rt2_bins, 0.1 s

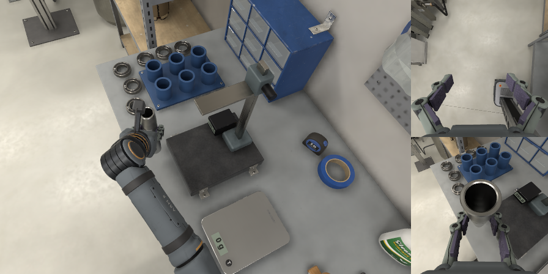R 545 -424 180, 59 -38 -71, -55 -84 0, 39. L 426 344 467, 41 15 -90, 8 -99 -13, 106. Camera 171 -359 839, 39 -26 -88, -44 -89 6

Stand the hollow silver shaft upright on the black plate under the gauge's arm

0 123 120 131 128 128 121 184 128 128 128 128 128 128 0
